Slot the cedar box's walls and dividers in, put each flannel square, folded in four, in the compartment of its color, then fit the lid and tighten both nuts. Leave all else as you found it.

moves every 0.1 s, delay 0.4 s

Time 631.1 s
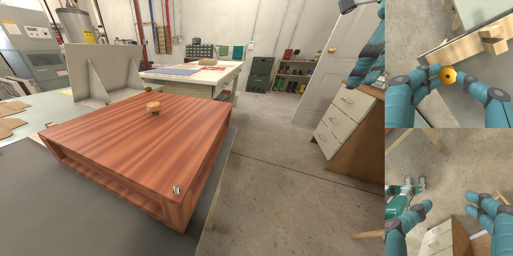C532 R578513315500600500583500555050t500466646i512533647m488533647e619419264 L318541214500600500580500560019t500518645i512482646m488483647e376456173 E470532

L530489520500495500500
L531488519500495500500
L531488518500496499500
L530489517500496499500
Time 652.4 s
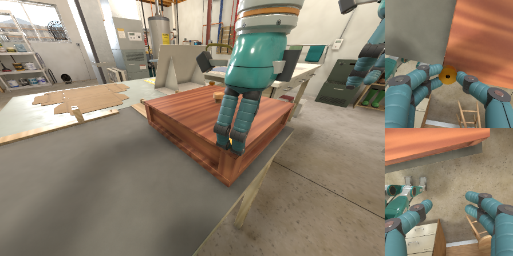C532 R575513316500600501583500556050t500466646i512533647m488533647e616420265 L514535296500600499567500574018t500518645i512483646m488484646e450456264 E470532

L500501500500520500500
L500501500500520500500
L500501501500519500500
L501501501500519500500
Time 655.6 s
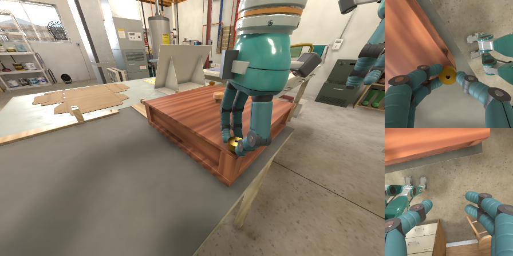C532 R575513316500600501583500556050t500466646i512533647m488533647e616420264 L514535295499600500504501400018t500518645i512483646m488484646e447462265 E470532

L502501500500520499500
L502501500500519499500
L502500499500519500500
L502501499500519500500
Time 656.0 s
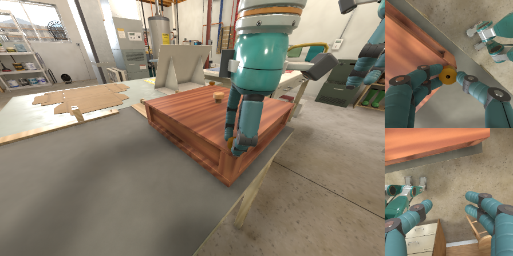C532 R575513316500600501583500556050t500466646i512533647m488533647e616420265 L514535295499600501474501404018t500519645i512483646m488484646e447462265 E470532

L502501499499520500500
L502500499499520500500
L502501499500514500500
hold
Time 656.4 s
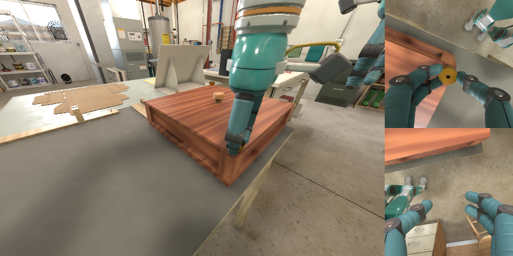C532 R575513316500600501583500556050t500466646i512533647m488533647e616420265 L514535295499600501447501415018t500519645i512483646m488484646e447463265 E470532

hold
L500500500500500500500t500490496i500507498m500506498
Lt500495498i500503499m500503499
Lt500501500i500499500m500499500
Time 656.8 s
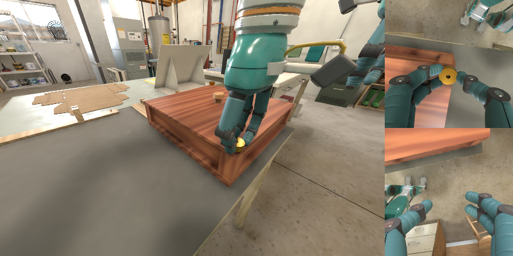C532 R575513316500600501583500556050t500466646i512533647m488533647e616420264 L514535295499600501431500428018t500519645i512483646m488484646e447463265 E470532

Lt500502500i500498500m500498500
Lt500503500i500497500m500497500
Lt500504500i500496500m500496500
Lt500507500i500493500m500491500
Lt500505500
Lm500495500
hold
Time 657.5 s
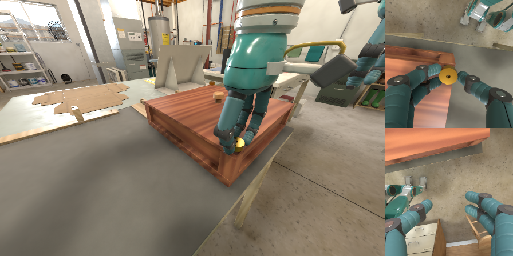C532 R575513316500600501583500556050t500466646i512533647m488533647e616420264 L514535295499600501431501428025t500523646i512480646m488481647e447463265 E470532

hold
L501500500499500500500
L502500500498499499500
L502500500499492499500
L501500500500481500500
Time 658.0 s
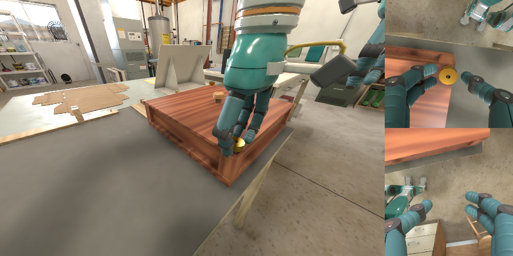C532 R575513316500600501583500556050t500466646i512533647m488533647e616420264 L514535295499600501431500428037t500528646i512474647m488474647e447463265 E470532

L500500500500466500500
L500500500500453500500
L500500500500447500500
L500500500500445500500
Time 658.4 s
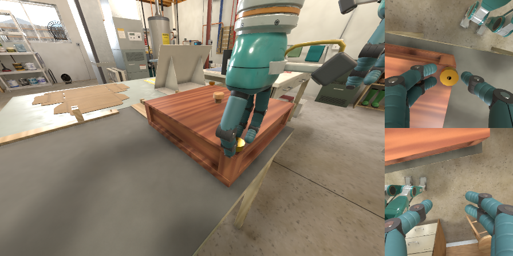C532 R575513316500600501583500556050t500466646i512533647m488533647e616420264 L515535295500600500442500419037t500528646i512474647m488474647e447463265 E470532

L500500500500445500500
L500500500500445500500
L500500499500445500500
L500500500500444500500
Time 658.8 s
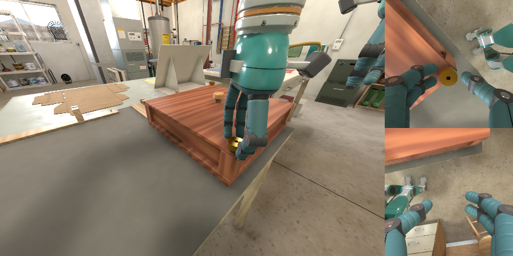C532 R575513316500600501583500556050t500466646i512533647m488533647e616420264 L515535295500600500515500401037t500528646i512474647m488474647e447462265 E470532

L500500500500445500500
L500500500500445500500
L500500500500444500500
L500500500500445500500
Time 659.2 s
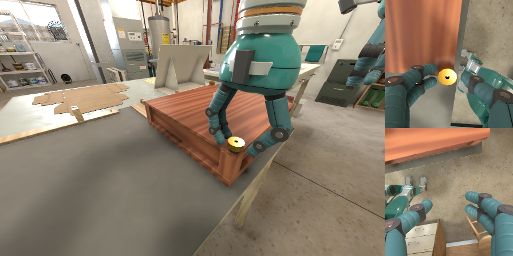C532 R575513316500600501583500556050t500466646i512533647m488533647e616420264 L515535295500600500584500445037t500528646i512474647m488474647e448461265 E470532

L500500500500446500500
L500500500500446500500
L500500500500445500500e503491499
L500500501500445500500
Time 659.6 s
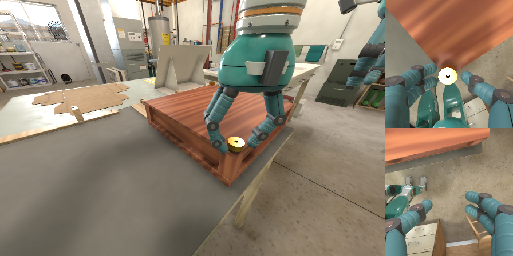C532 R575513316500600501583500556050t500466646i512533647m488533647e616420264 L514535295500600500597500526037t500528646i512474647m488474647e448459264 E470532

L500499501500445500500
L500500500500445500500
L500500500500453500500
L500500500500465500500
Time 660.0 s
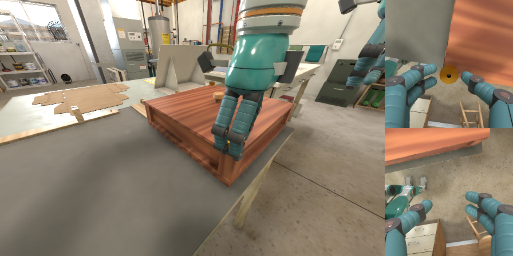C532 R575513316500600501583500556050t500466646i512533647m488533647e616420264 L514535295500600501546499589037t500528646i512474647m488474647e450456264 E470532

L500500500500479500500
L500500500
hold
hold
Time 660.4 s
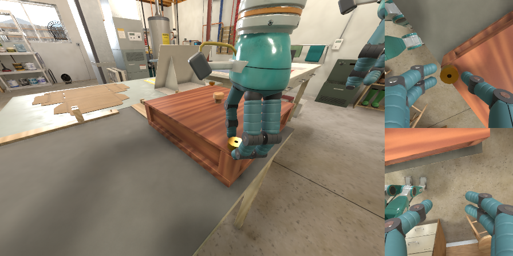C532 R575513316500600501583500556050t500466646i512533647m488533647e616420265 L514535295500600500479500598037t500528646i512474647m488474647e451454264 E470532

L500500500500500500500t500495500i500505500m500505500
hold
Lt500495500i500505500m500505500
Lt500495500i500505500m500505500
Lt500495500i500505500m500505500
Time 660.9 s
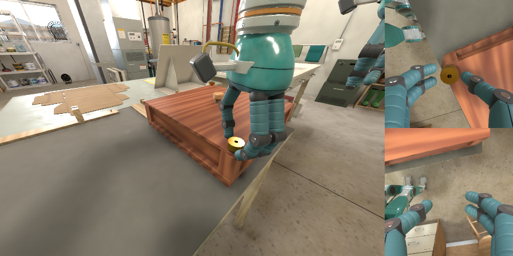C532 R575513316500600501583500556050t500466646i512533647m488533647e616420264 L514535295500600500471500596035t500527646i512475647m488474647e451454264 E470532

Lt500500499i500505500m500505500
Lt500501500i500505500m500505500
Li500500499m500505500
Li500499500m500505500
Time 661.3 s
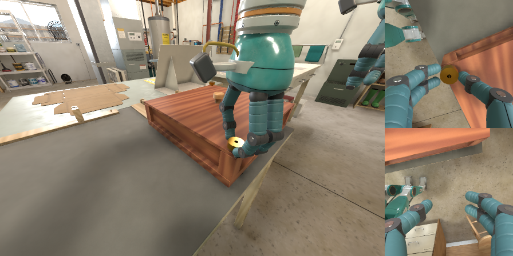C532 R575513316500600501583500556050t500466646i512533647m488533647e616420264 L514535295500600500471499596023t500521646i512481647m488481647e451454264 E470532

Lm500503500
Lt500495498i500504499m500502498
Lt500493498i500506499m500504498
Li500505499
L500500500500503500500t500493498i500505498m500505498
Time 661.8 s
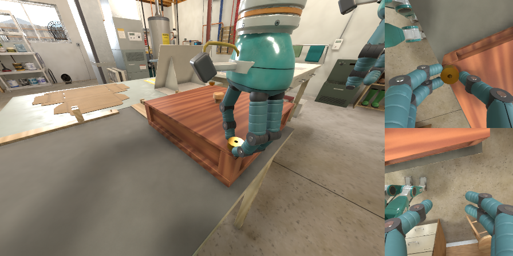C532 R575513316500600501583500556050t500466646i512533647m488533647e616420265 L514535295500600500472500596021t500522646i512483647m488486647e451454264 E470532

L500500500500514500500t500493498i500506498m500506498
L500500500500527500500t500492498
L500500500500541500500
L500500500500551500500
L500500500500554500500i500507498
L500500500500554500500t500492497m500506498
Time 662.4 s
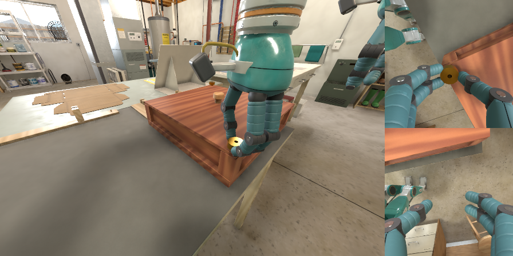C532 R575513316500600501583500556050t500466646i512533647m488533647e616420265 L514535295500600500486500599020t500521645i512483647m488486646e450455264 E470532

L500500500500555500500t500491497i500509497m500508497
L501500501500556500500t500493497i500508497m500507497
L501500501500556500500m500506498
L501499501500555499500t500493497i500509497m500508497
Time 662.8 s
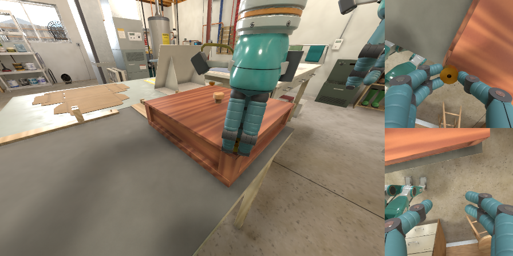C532 R575513316500600501583500556050t500466646i512533647m488533647e616420265 L514535295500600500558500582019t500521646i512483647m488486647e449457264 E470532

L501499501500555499500t500492497i500510497m500509497
L501499501500555500500t500491497
L501499500501555500500
L502499500500555499500
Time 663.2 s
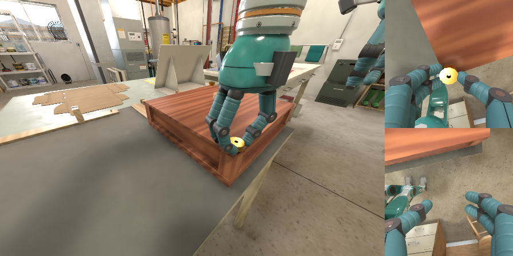C532 R575513316500600501583500556050t500466646i512533647m488533647e616420265 L514535295500600500599500511019t500520645i512482647m488485647e448460265 E470532

L502499500500555499500
L502499500500556500500
L502499499500556500500
L503499499499555500500
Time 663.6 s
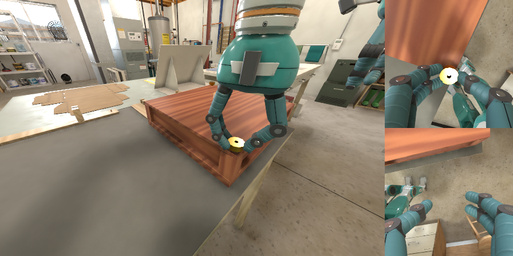C532 R575513316500600501583500556050t500466646i512533647m488533647e616420264 L514535295500600500575500434019t500520645i512483647m488486647e447462265 E470532

L503499499499555500500
L503499498500553499500
L502499498500542499500
L502499498499528500500
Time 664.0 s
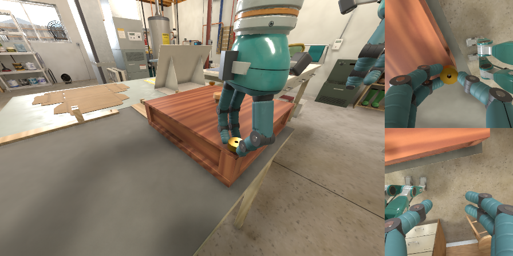C532 R575513316500600501583500556050t500466646i512533647m488533647e616420264 L514535295500600500502500400019t500521645i512483647m488486647e447463265 E470532

L502499498499514500500
hold
hold
L500500500500500500500
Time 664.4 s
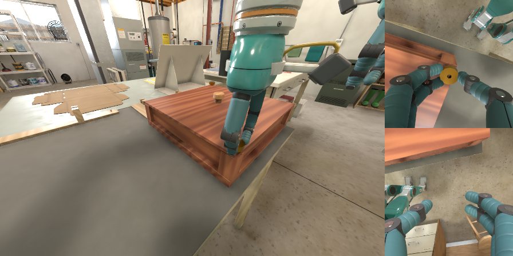C532 R575513316500600501583500556050t500466646i512533647m488533647e616420264 L514535295500600500437500422019t500521645i512483647m488486647e447464264 E470532

hold
hold
hold
hold
